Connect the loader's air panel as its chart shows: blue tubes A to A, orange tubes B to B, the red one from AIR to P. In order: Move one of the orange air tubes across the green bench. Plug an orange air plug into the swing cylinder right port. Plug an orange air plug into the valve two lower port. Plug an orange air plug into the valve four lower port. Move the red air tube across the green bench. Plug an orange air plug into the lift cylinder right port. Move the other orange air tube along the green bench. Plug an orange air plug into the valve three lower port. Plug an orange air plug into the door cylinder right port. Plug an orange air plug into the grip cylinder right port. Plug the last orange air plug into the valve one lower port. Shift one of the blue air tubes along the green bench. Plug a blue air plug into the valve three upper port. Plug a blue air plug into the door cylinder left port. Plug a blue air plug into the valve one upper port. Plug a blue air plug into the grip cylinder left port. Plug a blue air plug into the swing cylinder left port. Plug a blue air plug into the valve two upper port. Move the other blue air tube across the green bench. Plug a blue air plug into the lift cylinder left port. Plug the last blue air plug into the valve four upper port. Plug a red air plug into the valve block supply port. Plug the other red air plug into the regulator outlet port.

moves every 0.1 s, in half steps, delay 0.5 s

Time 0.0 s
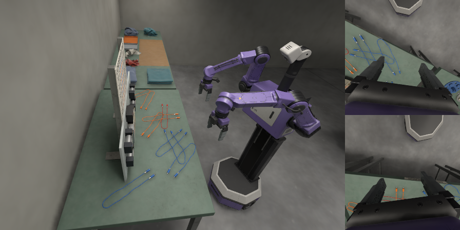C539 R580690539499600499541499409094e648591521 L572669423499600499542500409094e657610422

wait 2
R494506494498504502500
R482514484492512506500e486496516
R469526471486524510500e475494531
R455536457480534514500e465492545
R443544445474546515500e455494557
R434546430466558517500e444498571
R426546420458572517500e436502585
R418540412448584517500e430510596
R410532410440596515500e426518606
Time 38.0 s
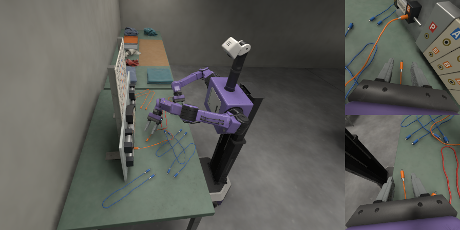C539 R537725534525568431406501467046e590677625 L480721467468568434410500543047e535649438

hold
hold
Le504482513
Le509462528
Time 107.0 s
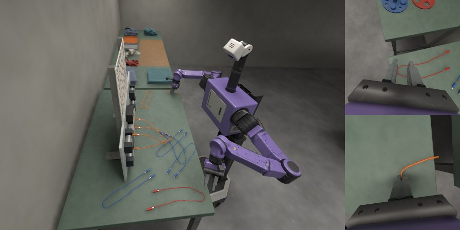C539 R516736618476597497488500599003e614676610 L562697357486586450404500527028e648669365

hold
hold
hold
hold
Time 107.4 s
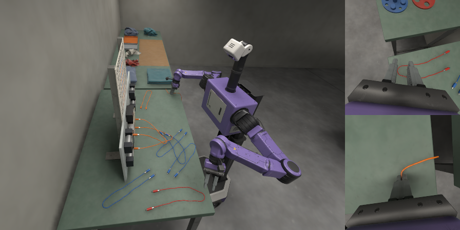C539 R516736618476597497488500599003e614676610 L562697357486586450404500527028e648669365

hold
hold
hold
hold
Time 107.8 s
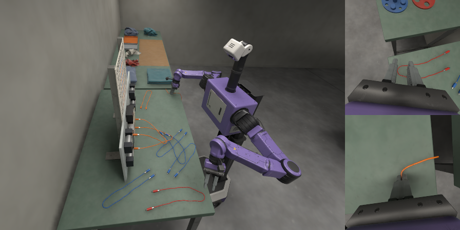C539 R516736618476597497488500599003e614676610 L562697357486586450404500527028e648669365

hold
hold
hold
hold
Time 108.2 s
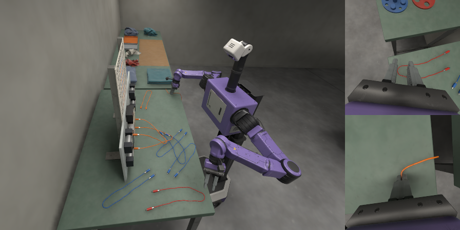C539 R516736618476597497488500599003e614676610 L562697357486586450404500527028e648669365

hold
hold
hold
hold
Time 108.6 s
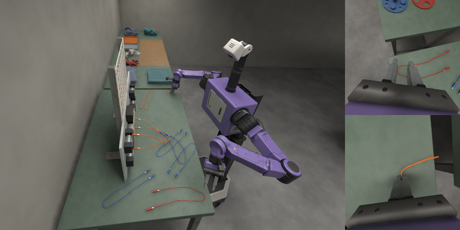C539 R516736618476597497488500599003e614676610 L562697357486586450404500527028e648669365

hold
hold
hold
hold
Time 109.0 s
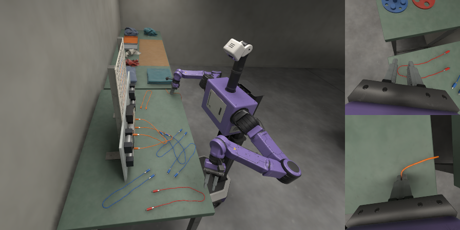C539 R516736618476597497488500599003e614676610 L562697357486586450404500527028e648669365

hold
hold
hold
hold
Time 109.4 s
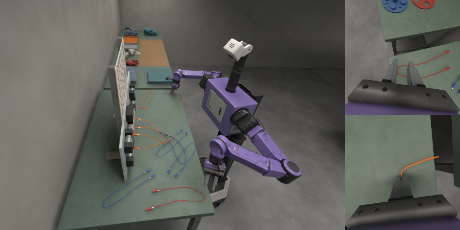C539 R516736618476597497488500599003e614676610 L562697357486586450404500527028e648669365

hold
R494484498501500498500
R488464493500500494500
R478436486502500490500
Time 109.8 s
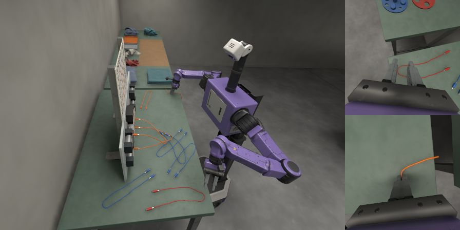C539 R516736618476597497488500599003e614676610 L562697357486586450404500527028e648669365

R471416481501500487500
R464408472502500486500
R462410462501498487500
R461418449502496490500
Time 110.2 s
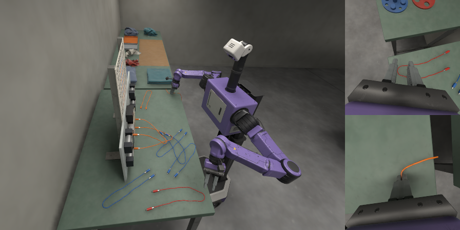C539 R515734618477597497488500599003e613675611 L562697357486586450404500527028e647669365

R461426438501496492500
R461434427501494492500
R462440421500494494500
R463446417500494494500
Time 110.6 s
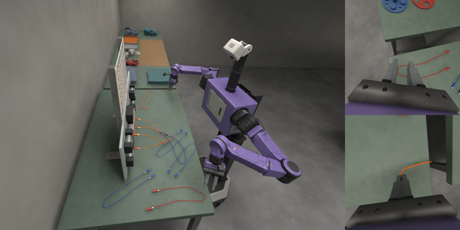C539 R510720614485599498488500599003e604668616 L562697357486586450404500527028e647669365

R463448417500494496500
R466448416500494496500
R469448413500492496500
R475454409500492496500
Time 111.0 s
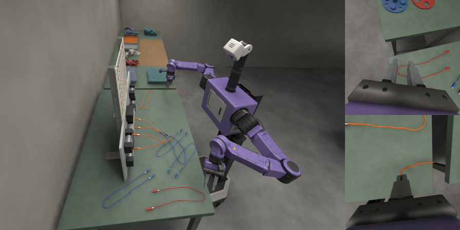C539 R504709603489599499485499599003e593664620 L562697357486586450404500527028e648669365

R484460404501490498500
R495466403501488498500
R508472399500488500500
R517480397500488500500
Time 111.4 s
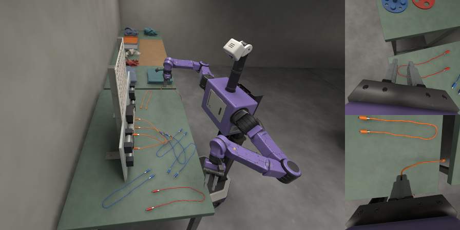C539 R498700589492600499481500598003e580661621 L562697357486586450404500527028e648669365

R524484395498488499500
R526486396498486499500
R528486397498486499500
R530486398500486500500
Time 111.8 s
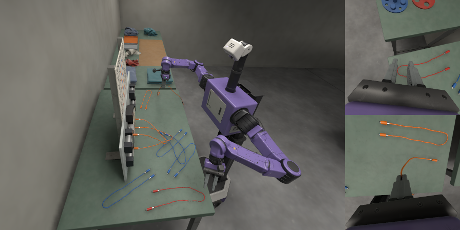C539 R496694573494600499475499597003e568660620 L562697357486586450404500527028e647669365

R530488398500486500500
R527490399500486500500
R525494398498486499500
R525494398498486499500
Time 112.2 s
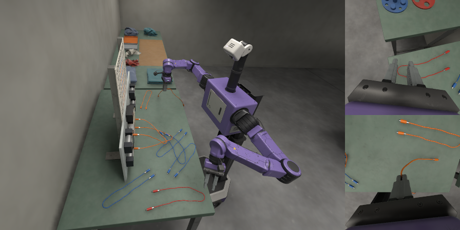C539 R500691556494600499468499595003e558658617 L562697357486586450404500527028e647669365

R526492396498486499500e417486444
R526490396498486499500e417488435
R526490396498486499500e419488429
R528488397498488499500
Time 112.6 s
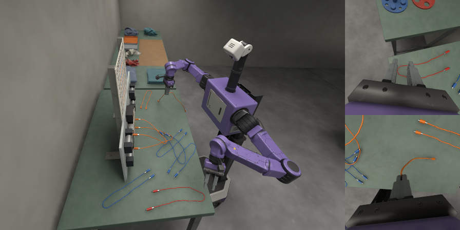C539 R504690539494600499461499592003e545655612 L562697357486586450404500527028e648669365

R527488401498488499500
R523490414497490501500
R519494434497490501500
R511496459
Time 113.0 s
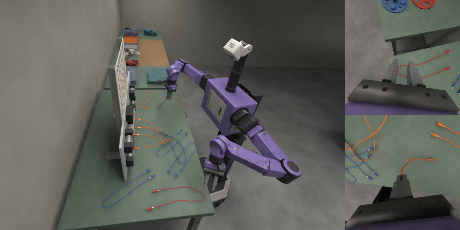C539 R508688522494600498454499589003e531652602 L562697357486586450404500527028e647669365

hold
hold
R500500500500500500500
hold
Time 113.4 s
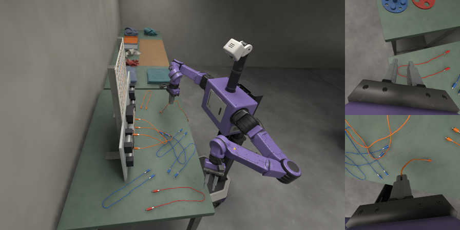C539 R512687507494600497448499586003e521650590 L562697357486586450404500527028e647669365

hold
hold
hold
hold
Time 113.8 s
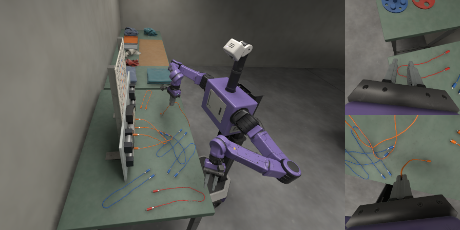C539 R513686504494600496447500585003e520649588 L562697357486586450404500527028e647669365

hold
hold
hold
hold
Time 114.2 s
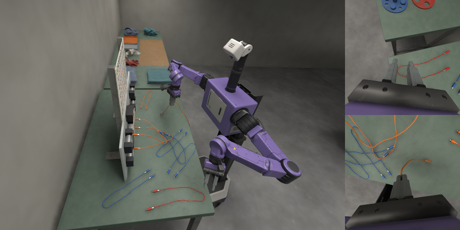C539 R513686504494600497447500585003e520649588 L562697357486586450404500527028e648669365

hold
hold
hold
hold
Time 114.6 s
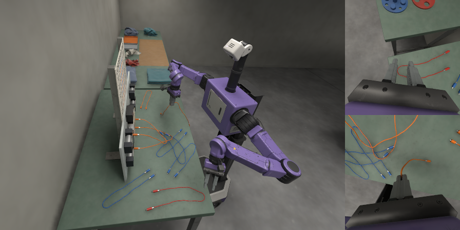C539 R513686504494600497447500585003e520649588 L562697357486586450404500527028e648669365

R486492503500502500500
R470484505499506502500
R451478508498508504500
R442476510498510504500
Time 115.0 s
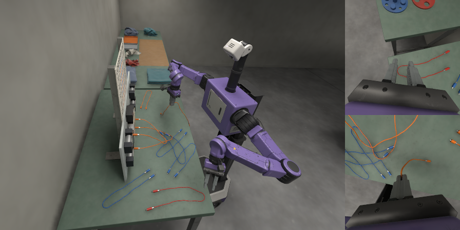C539 R513686504494600497447500585003e520649588 L562697357486586450404500527028e648669365

R434472512498510504500
R434470513498512504500
R433470511498512506500
R433470509498512506500
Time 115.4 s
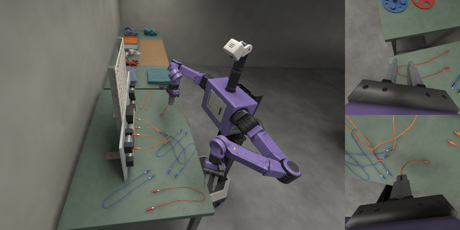C539 R509684505494600497449500586003e520649588 L562697357486586450404500527028e648669365

R432470508498512506500
R433470509498512506500
R438470509498510504500
R449476509498508504500
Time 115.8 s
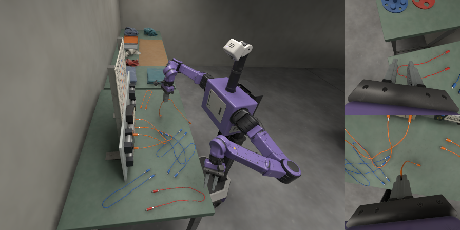C539 R498680507492600496455500589003e521647588 L562697357486586450404500527028e648669365

R467484506
hold
R496496500
hold
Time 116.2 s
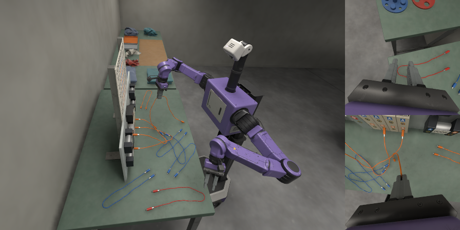C539 R487675509489599495461500592003e520644587 L562697357486586450404500527028e648669365

hold
R500500500
hold
hold
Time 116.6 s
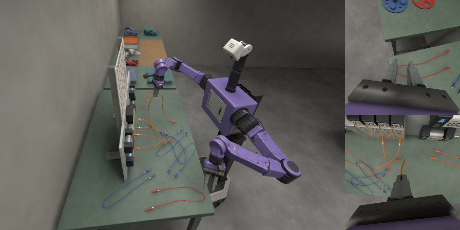C539 R483673509488599495463500593003e520643586 L562697357486586450404500527028e648669365

hold
hold
hold
hold
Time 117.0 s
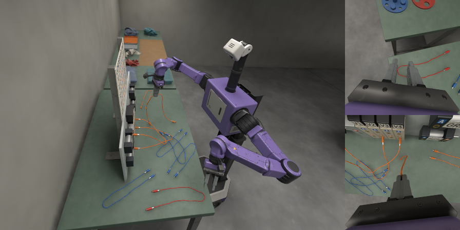C539 R483673509488599495463500593003e520643586 L562697357486586450404500527028e648669365

hold
hold
hold
R513502516501502498500
R525502532
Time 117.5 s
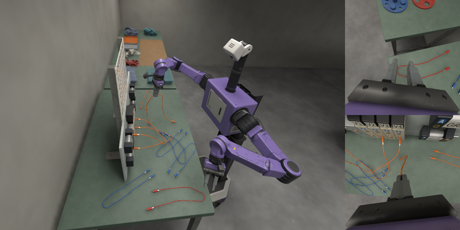C539 R483673509488599495463500593003e520643586 L562697357486586450404500527028e647669365

R546506556502504496500
R559506572502506494500
R569508583503506493500
R572508587504506491500
R576510588504506491500
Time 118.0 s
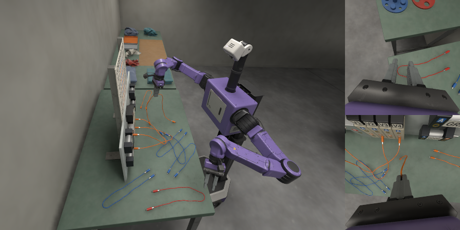C539 R484673511488599495463500593003e521644588 L562697357486586450404500527028e648669365

R576510588504506491500
R572516593503508493500
R566522597503508493500
R555534601502508494500
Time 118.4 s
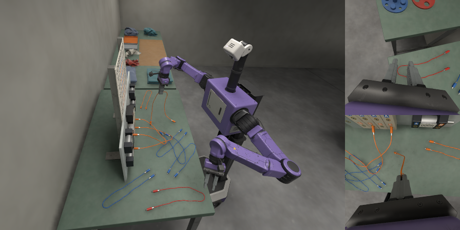C539 R495674524491600497466500594003e530646599 L562697357486586450404500527028e647669365

R547544606502508494500
R536558611503508497500e624556550
R527568611503510499500e637554540
R520572613502510501500e641544526
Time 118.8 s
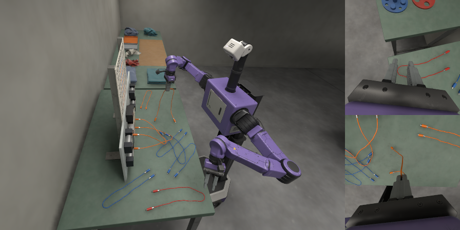C539 R507677539494600498470500595003e543652610 L562697357486586450404500527028e648669365

R517572614501510503500
R517572614501510503500
R517574614501510503500
R516576613500508504500
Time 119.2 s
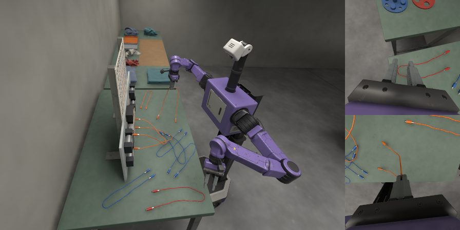C539 R513685556496600499474500597003e563661619 L562697357486586450404500527028e648669365

R512580611500508506500
R509584608501508509500
R504588604500508511500
R501590602499506513500
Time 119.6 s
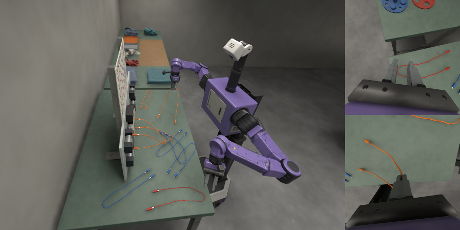C539 R516697574495600498480500598003e586668620 L562697357486586450404500527028e648669365

R498592599498506514500
R498588592500506515500
R499582586500506515500
R497572579499504513500
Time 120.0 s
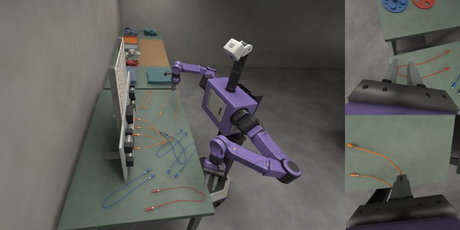C539 R518711592490600498484500599003e604673616 L562697357486586450404500527028e648669365

R495562569500502511500
R495552559e507508494
R495544548502500505500e503500499
R498528532500500504500e502494501
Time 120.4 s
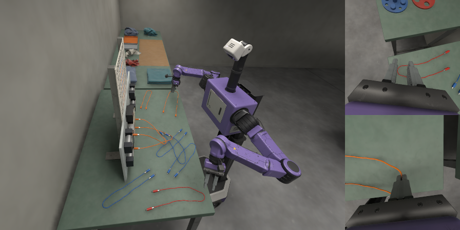C539 R517725608482598498487500599003e613679610 L562697357486586450404500527028e648669365

R498514516e500498500
hold
hold
R500500500
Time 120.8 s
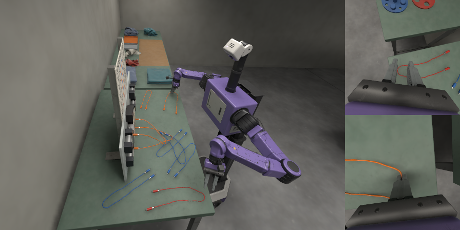C539 R517734618478597497488500599003e614681608 L562697357486586450404500527028e648669365

hold
R500500500500500500525
Re498492504
hold
hold
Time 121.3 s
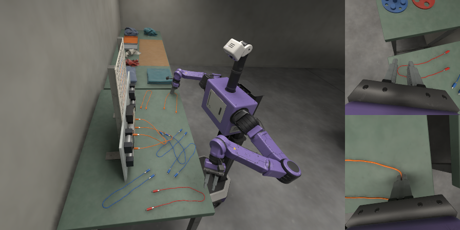C539 R516736620476597497488500599003e615681608 L562697357486586450404500527028e647669365

R500490500e500484504
R502472501e504474506
R504452500
R505436498
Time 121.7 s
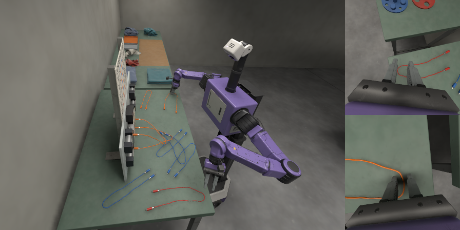C539 R516736620476597497488500599028e615680609 L562697357486586450404500527028e648669365

R498434490499494502500
R484442480500486504500
R472458473500480506500
R469476470498478506500
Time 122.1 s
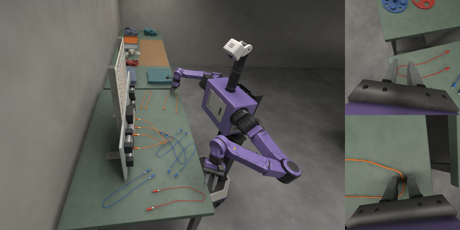C539 R517732620476597497488500599028e615677609 L562697357486586450404500527028e648669365

R472488469499480502500
R474494469500480500500
R473496465501478498500
R468496458500472500500
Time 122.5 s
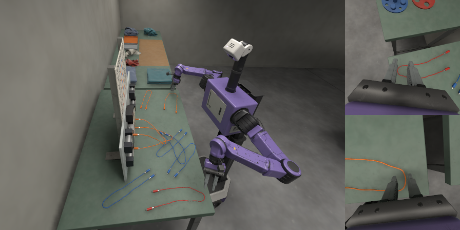C539 R515723617475597496482500598028e614674611 L562697357486586450404500527028e647669365

R456494445499462502500
R442494430497450507500
R430492412491438511518
R419490394486428518500
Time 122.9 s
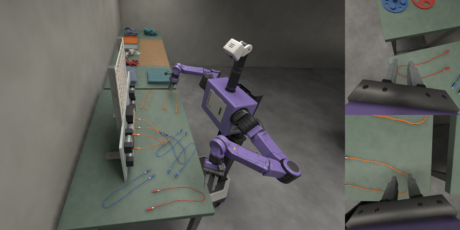C539 R510721612475596493471500596028e610673613 L562697357486586450404500527028e648669365

R410492384478422521500
R402494381472420525500
R404494388466424525500
R408494399464432524500
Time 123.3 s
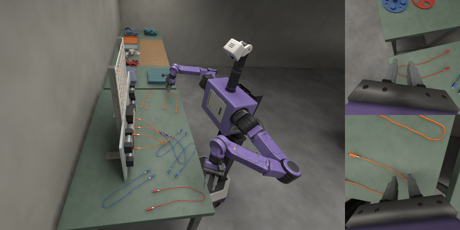C539 R501720601475596485447500585040e601673617 L562697357486586450404500527028e648669365

R419494414464442518500
R429496431470454514500
R440498451475466509500
R449500468479478509500
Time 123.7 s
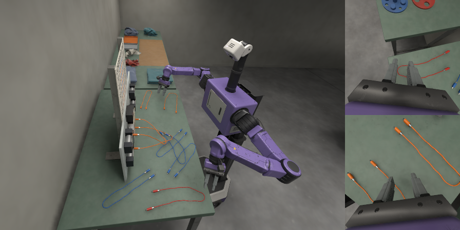C539 R486719581476589461416501554046e584674619 L562697357486586450404500527028e648669365

R455502477482484506500
R461504479485486505500
R461508475486482503500
R458516465486476503500
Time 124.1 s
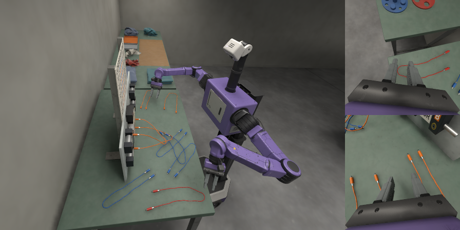C539 R475718568484579441404501528046e570672619 L562697357486586450404500527028e648669365

R460524466488476502500
R468534473490482502500
R480532485495490502500
R492522494
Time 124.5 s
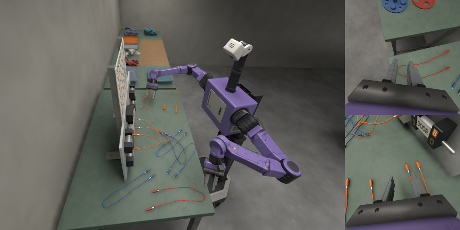C539 R467718563489572431401501516046e556665617 L562697357486586450404500527028e648669365

hold
hold
R500500500500500500500
hold
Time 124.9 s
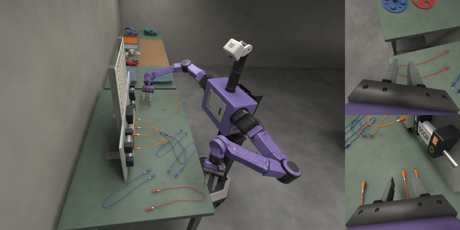C539 R462723558497568426400501504046e543657611 L562697357486586450404500527028e648669365

hold
R501512487500500500482
R500522474
R501534461
R500540459
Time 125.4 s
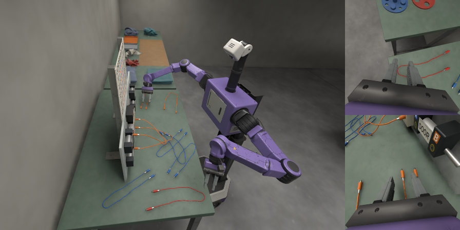C539 R461724558497567426400500504046e542657610 L562697357486586450404500527028e648669365

R501540468
R500536478500502500500
hold
R502512496
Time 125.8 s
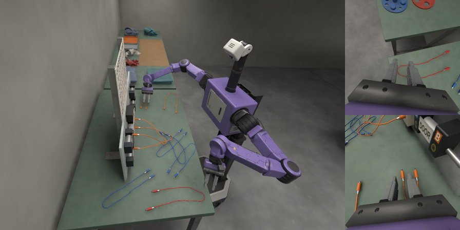C539 R461726556497567426400500504028e540657609 L562697357486586450404500527028e648669365

hold
hold
hold
R500502500500500500473
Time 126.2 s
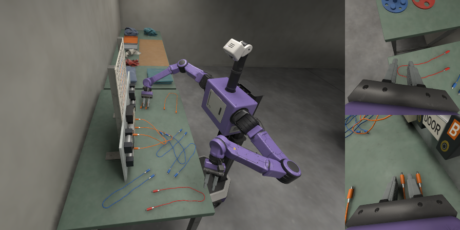C539 R461733551497567426400500504028e537657607 L562697357486586450404500527028e648669365

hold
hold
hold
hold
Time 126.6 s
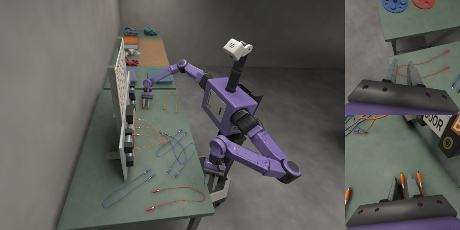C539 R461733550497567426400500505028e537657607 L562697357486586450404500527028e647669365

hold
R500492500
R501474498
R501452492500504500500
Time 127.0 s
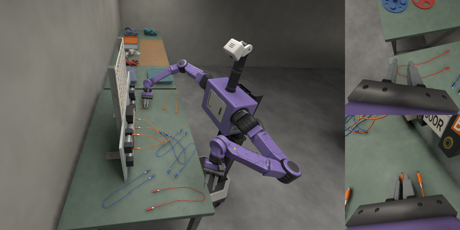C539 R461733550497567426400500505010e537657607 L562697357486586450404500527028e648669365

R504434480500510500500
R506436470500518500500
R507450464500522500500
R505462472500524500500
R506468492500522500500
R507460518503522499500
